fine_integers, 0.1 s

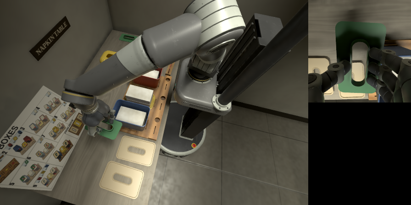R 462 386 188, 1 1 -100, -8 -100 -1, 32, tips 0 -29 176, 30 26 178, 0 26 178, -30 25 178. Base. Camera 204 553 836, 7 -48 -88, -96 -26 7
46241,38577,18791,-31281,1206,-79,3175,0,-2923,17553,3034,2560,17798,0,2582,17777,-3034,2548,17830,0,0,0

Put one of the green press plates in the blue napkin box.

43231,34937,18846,-31374,796,7,1694,0,-2014,17292,3034,2178,17709,0,2229,17701,-3034,2012,17705,4,10,-1
